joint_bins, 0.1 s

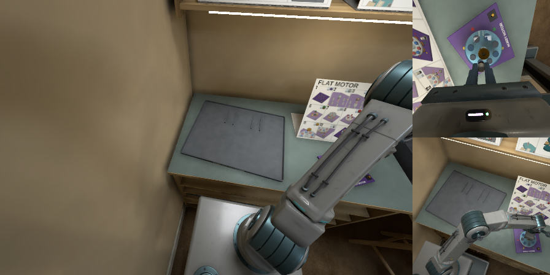R joints 31 37 -23 92 16 54 32, 437 -401 115, 0 0 -100, -100 3 0, 15. Torso joints 530. Base. Camera -4 163 683, 59 11 -80, 18 -98 0

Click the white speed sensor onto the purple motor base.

138 134 128 118 129 133 121 19 128 128 128 128
